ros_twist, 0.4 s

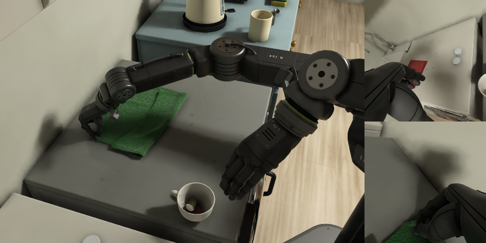R 646 -545 864, 0 0 -100, 86 -51 0, 0, tips 12 30 105, 21 42 106, 6 43 106, -8 34 53, -18 33 48. L 470 -65 1119, 0 0 -100, -100 0 0, 81, tips 13 10 103, 18 -89 104, 3 -90 105, -11 -90 102, -24 -88 86. Camera 733 207 1586, -32 -65 -69, -89 45 0

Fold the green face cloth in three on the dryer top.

right_twist: {linear: {x: -0.012, y: 0.016, z: 0.060}, angular: {x: -0.05, y: -0.06, z: -0.03}}
right_gripper: {position: 0.000}
right_thumb: {thumb_x: 0.000, thumb_y: 0.000, thumb_z: 0.000}
right_index: {index_x: 0.000, index_y: 0.000, index_z: 0.000}
right_middle: {middle_x: 0.000, middle_y: 0.000, middle_z: 0.000}
right_ring: {ring_x: 0.000, ring_y: 0.000, ring_z: -0.006}
right_little: {little_x: -0.001, little_y: 0.000, little_z: -0.006}
left_twist: {linear: {x: 0.001, y: -0.001, z: 0.000}, angular: {x: 0.00, y: 0.00, z: 0.00}}
left_gripper: {position: 0.081}
left_thumb: {thumb_x: 0.000, thumb_y: 0.000, thumb_z: 0.000}
left_index: {index_x: 0.000, index_y: 0.000, index_z: 0.000}
left_middle: {middle_x: 0.000, middle_y: 0.000, middle_z: 0.000}
left_ring: {ring_x: 0.000, ring_y: 0.000, ring_z: 0.000}
left_little: {little_x: 0.000, little_y: 0.000, little_z: 0.000}
